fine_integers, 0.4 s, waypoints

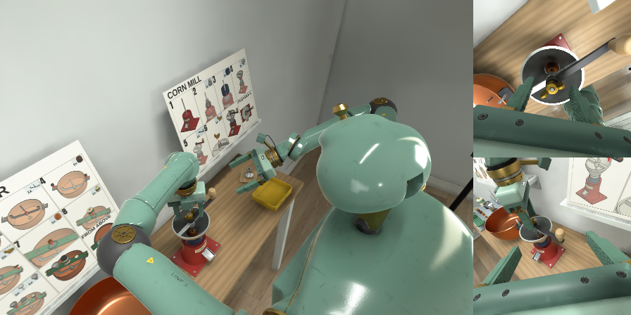R 455 -152 297, 54 70 -47, 79 -61 0, 110. L 503 19 229, 1 0 -100, -64 -77 0, 60. Base. Camera 32 344 954, 49 -57 -66, -76 -65 0
45461,-15192,29677,-21198,-10383,-12744,11000,50287,1949,22900,-29522,10686,-114,5989,0,0,0

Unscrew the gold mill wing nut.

45459,-15195,29685,-21196,-10382,-12747,11000,50310,1937,22874,-22473,21883,-116,5989,-8,5,1
